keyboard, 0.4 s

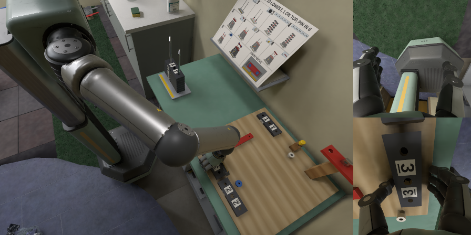R 193 850 240, -2 100 0, -90 -2 -44, 69, tips 0 -45 145, 23 41 147, 0 42 147, -23 41 147. L -613 1229 856, -10 98 -18, 97 14 20, 126, tips 0 76 145, 23 -74 147, 0 -74 147, -23 -74 147. Base. Camera 1701, 2 86 51, 100 -2 0

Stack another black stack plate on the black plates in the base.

R> x6 thumb 0 -3 0 index 0 -6 0 middle 0 -6 0 ring 0 -6 0
